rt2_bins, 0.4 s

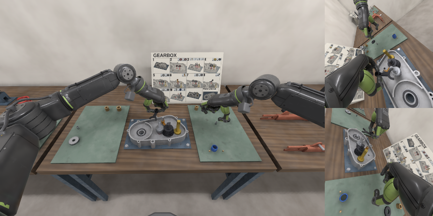R 490 -217 119, 0 0 -100, 64 77 0, 30, tips 15 16 107, 16 78 107, 6 43 74, -10 40 66, -21 39 59. L 522 24 118, 1 -1 -100, -12 99 -1, 5, tips 17 -32 107, 18 -60 108, 6 -45 63, -10 -43 56, -22 -42 51. Base. Head 0 43. Camera 106 -1 536, 73 0 -68, 0 -100 0

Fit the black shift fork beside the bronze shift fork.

0 128 128 128 128 128 128 175 128 128 128 128 128 128 128 128 128 128 128 128 128 128 128 132 109 121 128 127 110 255 128 128 128 128 128 128 128 128 128 128 128 128 128 128 128 128 128 128 128 128
